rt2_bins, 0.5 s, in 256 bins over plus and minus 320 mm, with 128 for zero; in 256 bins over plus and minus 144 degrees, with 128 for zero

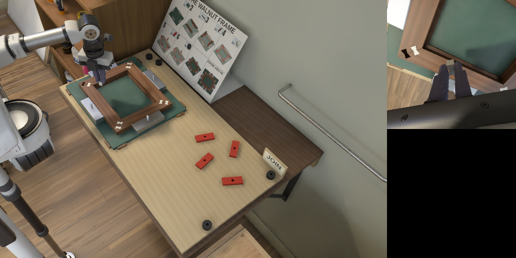R 558 288 122, 0 0 -100, 67 -75 0, 11. Base. Camera 260 -658 1028, 39 49 -78, 82 -58 5

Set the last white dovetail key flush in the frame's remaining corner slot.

0 113 159 114 128 128 133 255 128 128 128
